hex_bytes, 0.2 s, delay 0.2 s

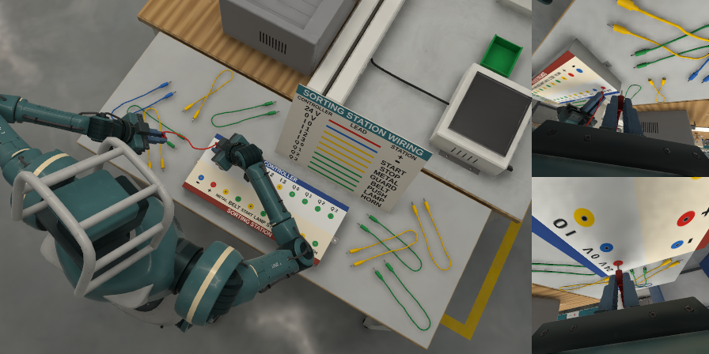R -141 1423 516, -49 77 40, -63 0 -77, 10. L -306 1354 525, 62 77 17, -27 0 96, 11. Base. Camera 1511, 1 96 28, 100 -1 0

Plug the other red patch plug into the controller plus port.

80A806821800800800FEE800800800800800800FFF800800800
